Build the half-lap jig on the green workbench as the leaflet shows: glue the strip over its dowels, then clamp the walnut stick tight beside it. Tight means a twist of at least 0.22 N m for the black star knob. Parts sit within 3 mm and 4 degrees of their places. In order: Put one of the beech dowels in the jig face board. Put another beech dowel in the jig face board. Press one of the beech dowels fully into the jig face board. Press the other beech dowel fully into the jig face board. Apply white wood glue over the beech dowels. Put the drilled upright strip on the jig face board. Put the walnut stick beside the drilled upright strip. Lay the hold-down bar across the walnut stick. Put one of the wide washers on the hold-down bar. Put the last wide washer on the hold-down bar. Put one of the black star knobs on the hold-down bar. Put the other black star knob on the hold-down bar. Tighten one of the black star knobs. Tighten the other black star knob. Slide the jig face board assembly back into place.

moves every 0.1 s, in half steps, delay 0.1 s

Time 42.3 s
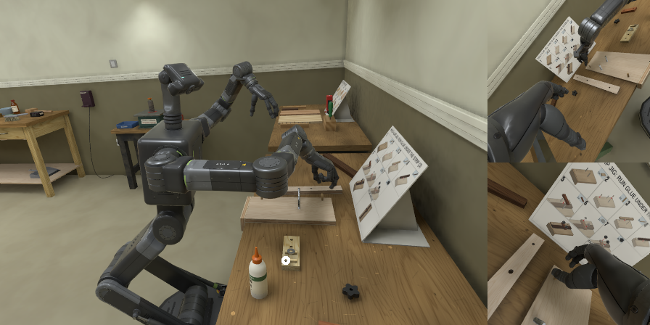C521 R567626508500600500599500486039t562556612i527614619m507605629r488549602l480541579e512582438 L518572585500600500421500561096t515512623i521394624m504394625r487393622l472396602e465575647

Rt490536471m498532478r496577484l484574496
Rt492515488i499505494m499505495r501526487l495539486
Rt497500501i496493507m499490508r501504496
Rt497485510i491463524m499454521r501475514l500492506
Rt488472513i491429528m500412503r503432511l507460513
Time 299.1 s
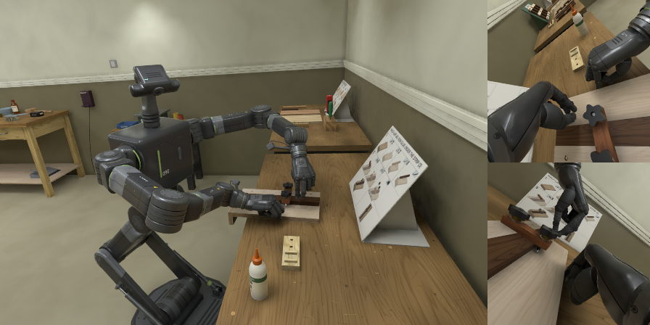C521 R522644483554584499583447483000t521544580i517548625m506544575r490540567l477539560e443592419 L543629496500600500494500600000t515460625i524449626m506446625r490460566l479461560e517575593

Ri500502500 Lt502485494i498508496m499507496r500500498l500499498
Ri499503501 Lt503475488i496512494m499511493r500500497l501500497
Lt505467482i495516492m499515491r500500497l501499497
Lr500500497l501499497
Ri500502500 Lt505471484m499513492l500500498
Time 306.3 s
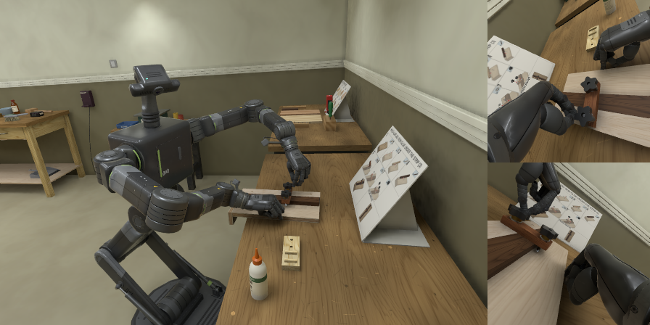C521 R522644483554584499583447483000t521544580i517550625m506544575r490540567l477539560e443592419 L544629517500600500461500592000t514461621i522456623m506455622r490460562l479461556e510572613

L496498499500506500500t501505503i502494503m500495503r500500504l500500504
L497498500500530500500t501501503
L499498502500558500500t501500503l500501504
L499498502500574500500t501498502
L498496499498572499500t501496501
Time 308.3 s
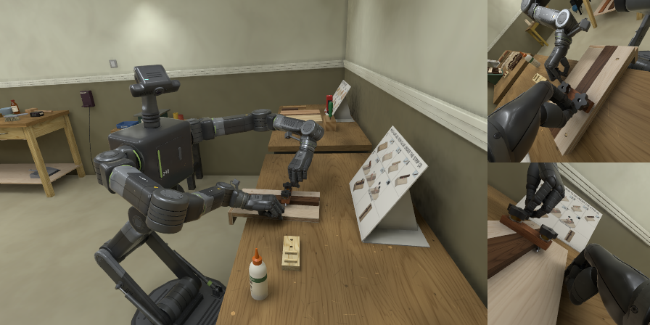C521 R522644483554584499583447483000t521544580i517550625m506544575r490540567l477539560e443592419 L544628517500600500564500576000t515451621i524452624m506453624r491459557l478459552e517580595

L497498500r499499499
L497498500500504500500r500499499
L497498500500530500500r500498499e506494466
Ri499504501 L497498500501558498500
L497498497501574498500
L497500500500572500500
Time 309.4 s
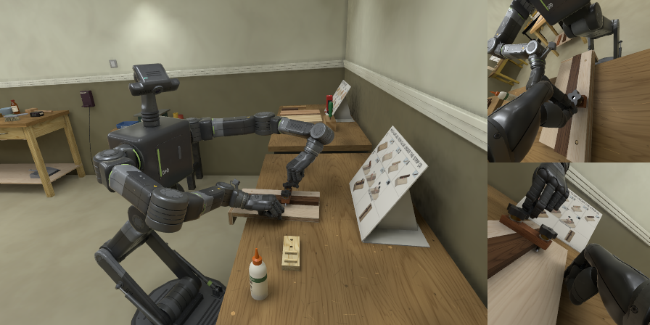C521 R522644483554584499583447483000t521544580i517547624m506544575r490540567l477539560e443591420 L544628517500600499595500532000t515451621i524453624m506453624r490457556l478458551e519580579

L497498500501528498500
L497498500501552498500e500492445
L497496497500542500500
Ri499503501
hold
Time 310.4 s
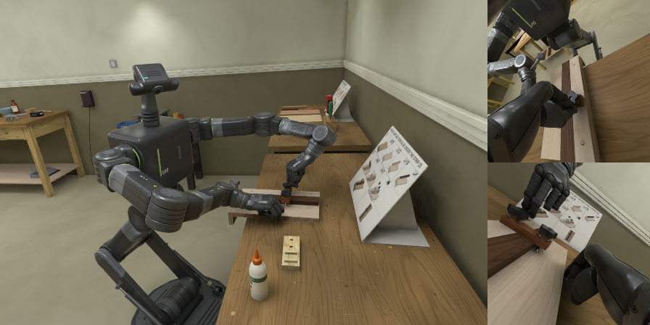C521 R522644483554584499583447483000t521544580i517548625m506544575r490540567l477539560e443591419 L544628517500600499600500507000t516452621i523450625m507452624r490457556l478458551e519579572

Lt500528504i501479501m500477502r500502505l500502505
Lt500530504i501478501m501481502r500501504
Li500480501m499484501r500500502l500500502
Li500480500m499492500r500500502l501500502
Li500480500r500500502
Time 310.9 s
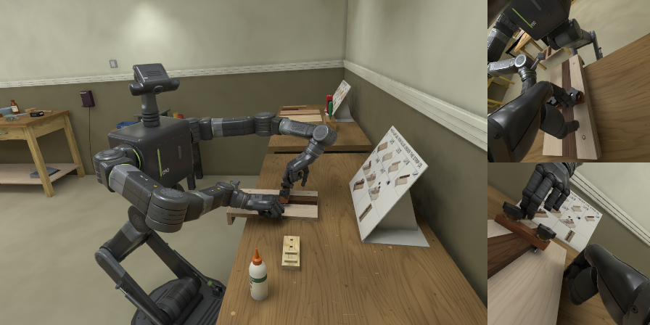C521 R522644483554584499583447483000t521544580i517548625m506544575r490540567l477539560e443591420 L544628517500600499600500507037t515481624i523433624m507426625r490459563l478460557e519579572

Li500482500r500500502l500500502
Li501484500r500500502l500500502
L493500496501478498500i501486501
L493500496501438498500
Ri499500500 L494502498500406500500i500490501e498504591
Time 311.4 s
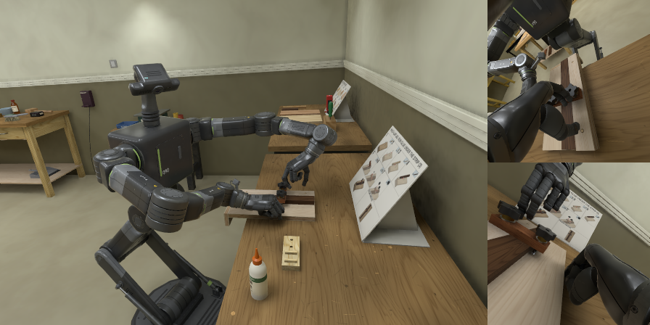C521 R522644483554584499583447483000t521544580i518548625m506544575r490540567l477539560e443591419 L544628517501600500598499518045t515482624i524421624m506423625r490459565l479461559e519579577

L494502498499394502500i500491501e491500606
L497498500498392499500i500502500e484498610
L497494500498394499500i500510500e476492604
L497498500498394499500i500510500e471488594
Ri500499500 L498496499497396500500i500507500e470480580
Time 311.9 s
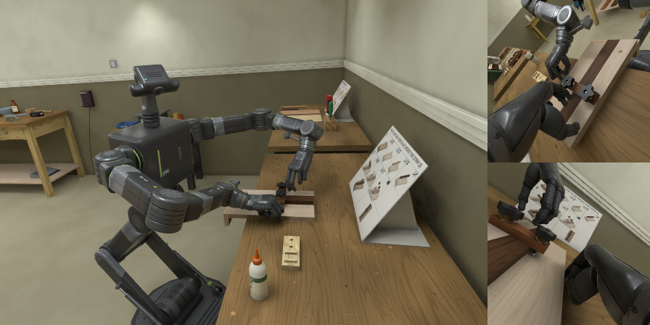C521 R522643483554584499583447483000t521544580i517548625m506544575r490540567l477539560e443592419 L544629517500600502546498589046t515482624i524419625m506423625r490459566l479461560e515578602

L496496499496414499500
L496498499497454500500
L497494497
L498498499
Ri500499500 L498498499498500499500
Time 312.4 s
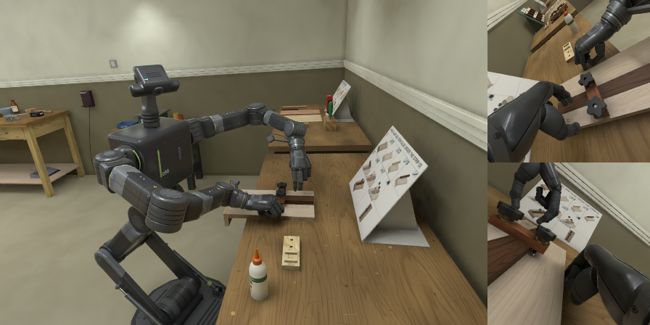C521 R522644483554584499583447483000t521544580i517548625m506544575r490540567l477539560e443592419 L544628517500600500500500600044t515482624i524424625m506423625r490459566l479461560e512575610

L497498500
hold
hold
hold
Lt500496500i500505500m500504500
hold
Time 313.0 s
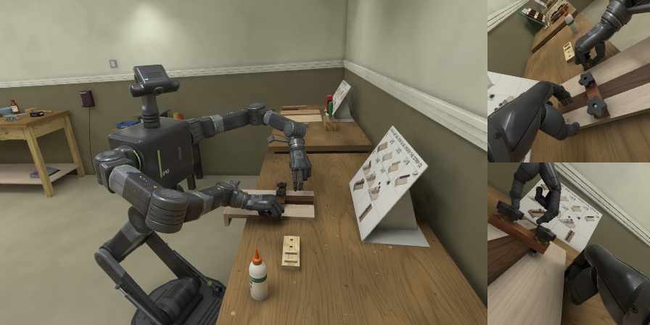C521 R522644483554584499583447483000t521544580i517547624m506544575r490540567l477539560e443592419 L544629517500600500500500600044t515482624i524424625m506423625r490459566l479461560e512575610

Li500505500m500504500
Lt500497500i500505500m500504500
Lt500497500i500505500m500504500
Lt499497500i500505500m500504500
Lt499497500i500505500m500504500
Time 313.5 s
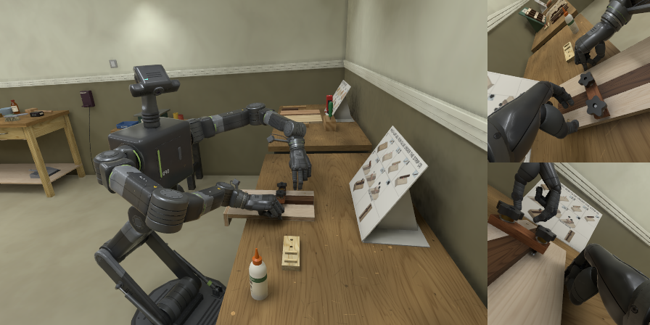C521 R522644483554584499583447483000t521544580i517547624m506544575r490540567l477539560e443592419 L544629517500600500500500600030t515477624i524433625m506431625r490459566l479461560e512575610

Lt500497500i500505500m500504500
Lt500496500i500505500m500504500
Lt500496500i500505500m500504500
Ri500501500 Lt500496500i500505500m500504500
Lt500496500i500505500m500504500
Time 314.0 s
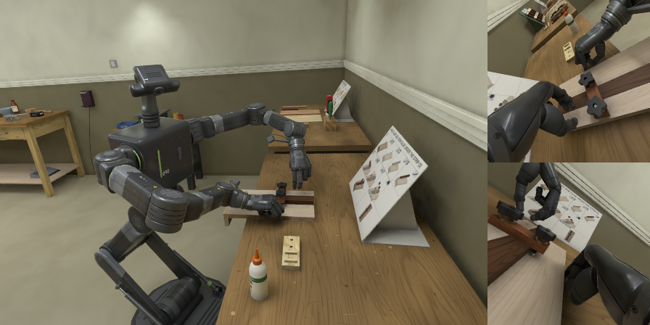C521 R522644483554584499583447483000t521544580i517547624m506544575r490540567l477539560e443592419 L544629517500600500500500600018t515471624i524441626m506437625r490459566l479461560e512575610

Lt500496500i500505500m500504500
Ri499502501 Lt500496500i500506500m500504500
Lt500496500i500506500m500504500
Ri499503501 Lt500496500m500504500
Ri499502500 Lt500496500m500504500
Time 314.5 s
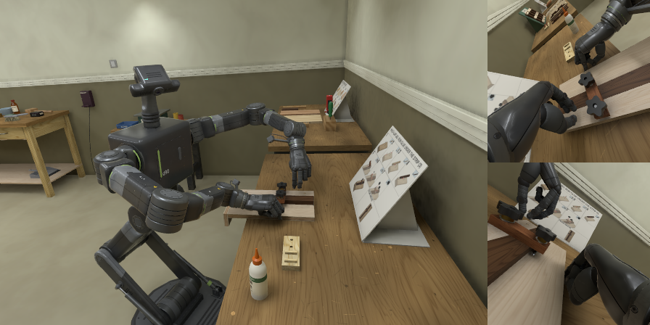C521 R522644483554584499583447483000t521544580i517548625m506544575r490540567l477539560e443592419 L544629517500600500500500600005t515466624i524449626m506443625r490459566l479461560e512575610

Lt500496500m500504500
Lt500496500m500504500
Ri499500500 Lt500496500m500504500
Lt500496500
Ri500501501 Lt500498500m501500500
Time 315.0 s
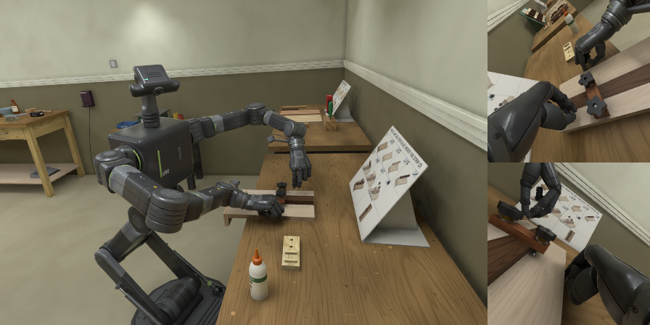C521 R522644483554584499583447483000t521544580i517549624m506544575r490540567l477539560e443592419 L544629517500600500500500600000t515460624i524449626m506449625r490459566l479461560e512575610

Ri500499500 Lt501492497i499504498m500504498l500500499
Ri500497499 Lt502480492i497510496m499509495r500500497l500500497
Ri500499500 Lt504470485i495515493m498515492l501500497
L497496500500504500500t504469483i495516492m498515491r500500497
L497498500501528498500r500500497l501499498
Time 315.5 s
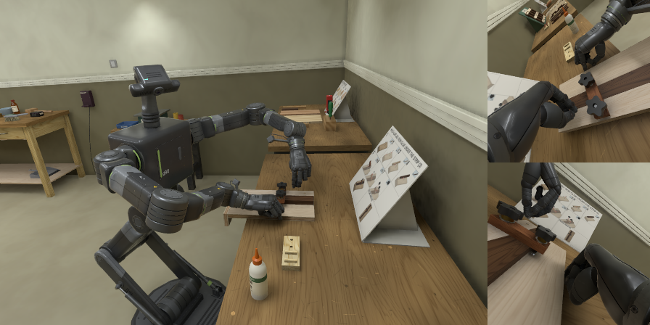C521 R522644483554584499583447483000t521544580i517548625m506544575r490540567l477539560e443592419 L544629517500600500500500600000t516454623i526453624m506452624r490459563l479461557e512575610

L497498500501556498500i493512494l500500498
Ri500499500 L498498499502572501500i494513493r500500497l500500498
R497498500 L497496497502572501500r500500497l500500498e521510439
L497496497500550500500l500499498e514502456
Lr500499497l500499498
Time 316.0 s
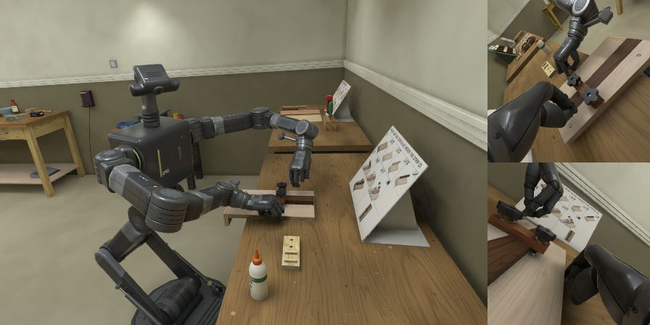C521 R522643483554584499583447483000t521544580i517548624m506544575r490540567l477539560e443591419 L544628516500600500550500586000t516451621i525453624m506453623r490459559l479460553e516578599

L496500502500504500500l500499498
L497496500
Lr500499499l500499499
L498498499500514500500
L498498499500542500500r499499499
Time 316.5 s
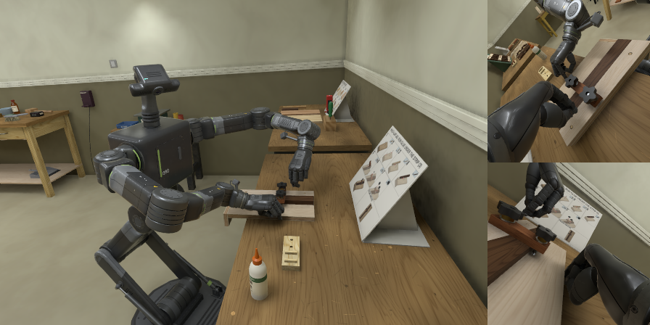C521 R522644483554584499583447483000t521544580i517548625m506544575r490540567l477539560e443592419 L544628517500600500555500584000t516451621i525453624m506453623r490458556l478458551e516579598

L498498499501566498500r499499499
L497498497501576498500e514500420
L496498499500562500500e509496431
L496496499500534500500
hold
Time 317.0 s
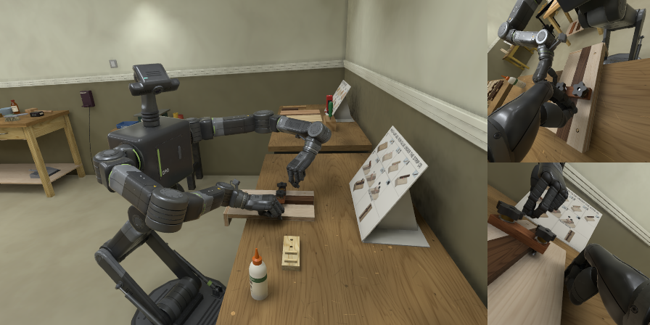C521 R522643483554584499583447483000t521544580i517548624m506544575r490540567l477539560e443591419 L544628516500600499588500547000t516451621i525453624m506453623r490457556l478458551e519579585

hold
hold
L498498499501546498500
L497498500500584500500
L495498496502568501500
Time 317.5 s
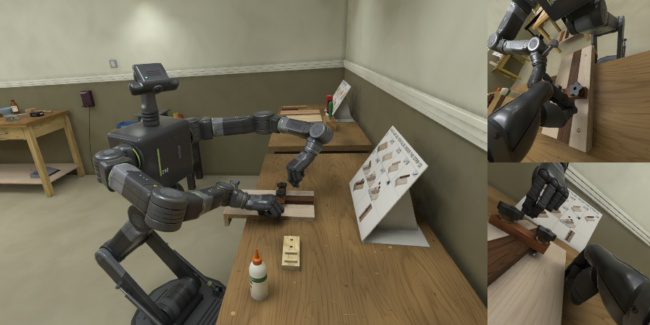C521 R522644483554584499583447483000t521544580i517548625m506544575r490540567l477539560e443591419 L544629517501600499596499527000t516451621i525453624m506453623r490457556l478458551e519579580

Ri500499499
hold
Ri500498499
Ri500499500
Ri500499500
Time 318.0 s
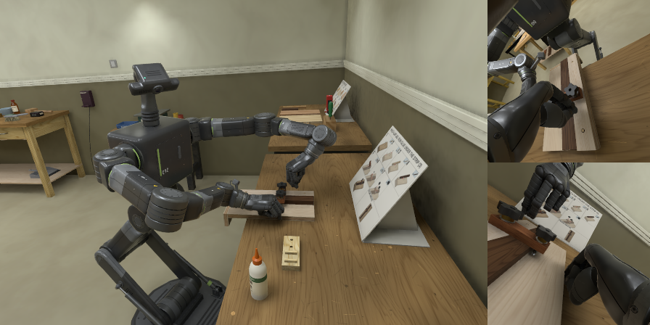C521 R522644483554584499583447483000t521544580i517547624m506544575r490540567l477539560e443591420 L544629517500600500600500507000t516451621i525453624m506453623r490457556l478458551e519579571

Lt503476486i494512494m499512493
Ri500498499 Lt502488494i497504498m500502497r500501502l500501501
Ri500497499 Lt499513502i499487502m501484502r500502506l500501503
Lt499529503i498472501m501472502l501502506
Ri500497499 Lt499530504
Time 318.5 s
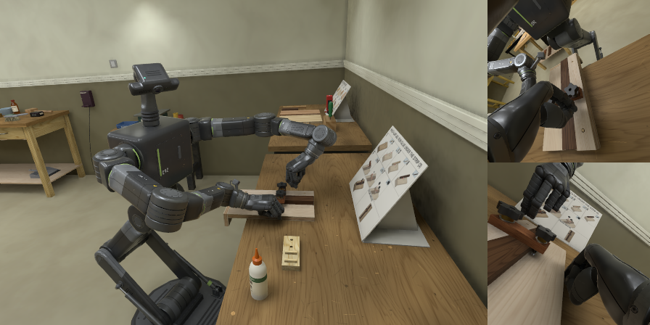C521 R522644483554584499583447483000t521544580i517546624m506544575r490540567l477539560e443591419 L544629516500600500600500507004t516459622i525441626m506440624r490459561l478460554e519579571

Lt499523502i499483500m500484501r500500502
Ri500499499 Lt500510500i500493500r500500502l500500502
Ri500499499 Ll500500502
Li500499500r500500502
Ri500501500 Lr500500502
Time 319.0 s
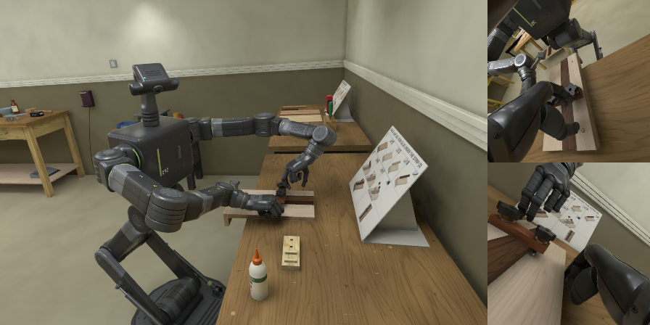C521 R522644483554584499583447483000t521544580i518545623m506544575r490540567l477539560e443591419 L544629516500600500600500507043t515482624i524424625m506424625r490459564l478461559e519579571

L499496502500494500500l500500501
L499496502500460500500e503496537
Ri500497499 L499498502500420500500r500501501e500498579
Ri500499500 L497498503500398500500e495502604
Ri501495498 L497494503498396499500e485498609
Ri501497499 L496496502498394499500e478496605
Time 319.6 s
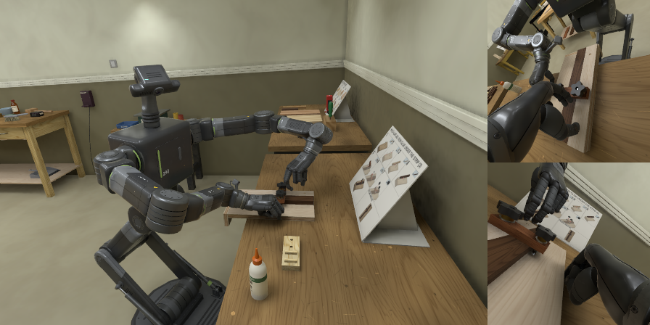C521 R522643483554584499583447483000t521544580i518545623m506544575r490540567l477539560e443592419 L544629517501600501581499558044t515483624i524424625m506424625r490460566l478461559e518579590

Ri501496498 L497498500497392500500e473492598
Ri501496498 L497496500497394500500e472484584
Ri501495498 L497498500497404500500e474480567
L497494497496436499500
Ri500495498 L496496499
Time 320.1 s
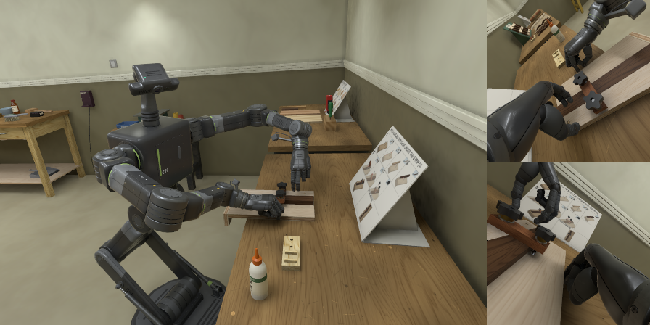C521 R522643482554584499583447483000t521544580i519542622m506544575r490540567l477539560e443591419 L544629517500600501512499599044t515483624i524424625m506424625r490460566l478461559e513576608

L496498499500494500500
hold
hold
Ri500498499
Ri500499499
hold
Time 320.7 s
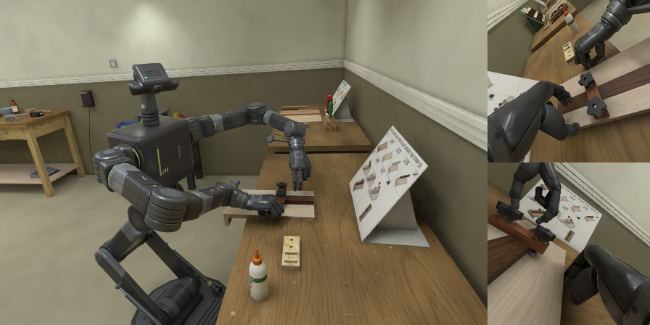C521 R522643482554584499583447483000t521544580i519540621m506544575r490540567l477539560e443591419 L544628517500600500500500600044t515483624i524424625m506424625r490460566l478461559e512575610

Ri500499500
Ri500499500 Lt500495500i500505500m500505500
hold
Li500505500m500505500
Ri500500499 Lt500496500i500505500m500505500
Ri500501500 Li500505500m500505500
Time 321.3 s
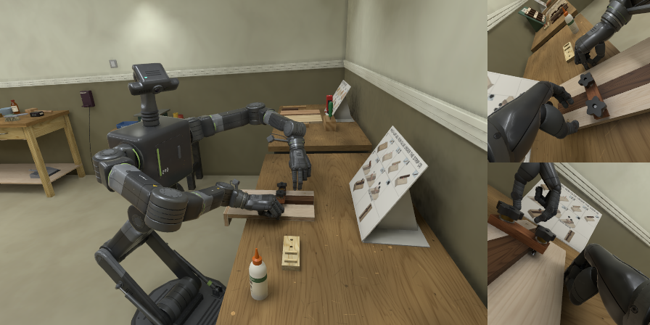C521 R522643482554584499583447483000t521544580i519540621m506544575r490540567l477539560e443591419 L544628517500600500500500600033t515478624i524430626m506430625r490460566l478461559e512575610

Ri499502500 Lt500496500i500506500m500505500
Lt500496500i500506500m500505500
Lt500496500i500506500m500505500
Lt500496500i500506500m500505500
Lt500496500i500506500m500505500
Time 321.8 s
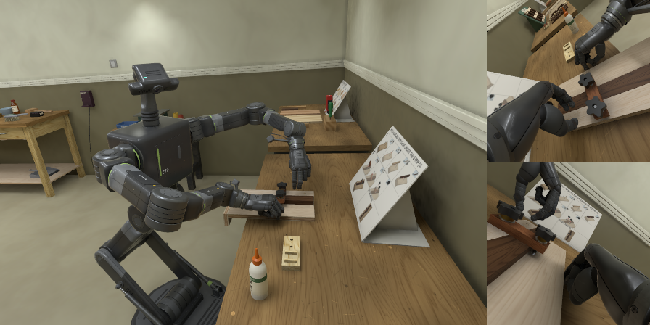C521 R522644483553584499583447483000t521544580i518542621m506544575r490540567l477539560e443591419 L544628517500600500500500600019t515472624i524439626m506438625r490460566l478461559e512575610

Lt500496500i500506500m500505500
Ri500499500 Lt500496500i500506500m500505500
Lt500495500i500506500m500505500
Ri500498499 Lt499495500i500505500m500505500
Ri500497499 Lt499495500m500505500
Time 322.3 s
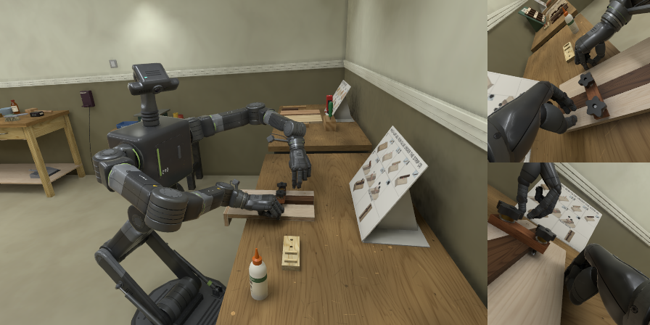C521 R522643483554584499583447483000t521544580i518541621m506544575r490540567l477539560e443591419 L544628517500600500500500600004t515466624i524448626m506446626r490460566l478461559e512575610

Lt500495500
Ri501497499 Lt500495500
Lt500495500
Lt500497499i499502499m500502499
Ri500496498 Lt501488496i498506498m499506497r500499498l501500499
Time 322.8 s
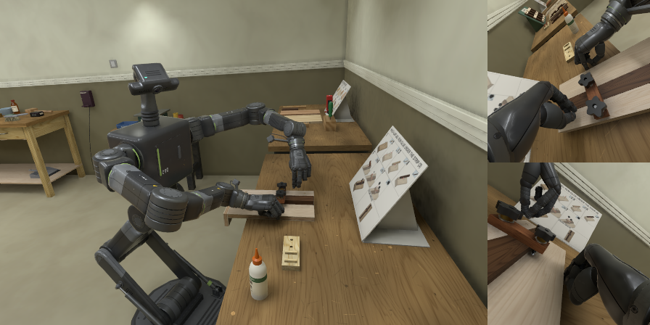C521 R522643482554584499583447483000t521544580i519540621m506544575r490540567l477539560e443591419 L544628517500600500500500600000t515460625i524449626m506449626r490460566l478461559e512575610

Lt502480492i497510496m499510495r500500497l501500497
Lt505467482i495516491m498516490
Ri499500500 Lt504471484i496515492m498514491r500500497l500500497
Lt504473485i496514493m498513492r500500497l500500498
Ri499501500 Lt504472484i495515492m498514491l500500498
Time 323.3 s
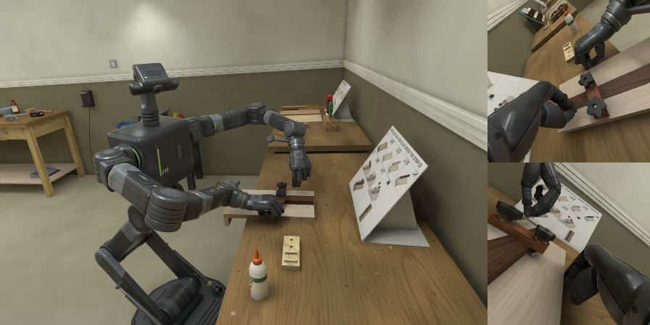C521 R522643482554584499583447483000t521544580i519540621m506544575r490540567l477539560e443591419 L544628517500600500500500600000t515454622i522449625m506452624r490460562l479460556e512575610

L497498500500514500500i497517491r500499497l501499498
Ri499501500 L497498500500542500500i498518491r500499497l501499498
L498498499501566498500l500499498
L498498499500576500500r500499497l500500498
L498498499500562500500t504473485l500499498
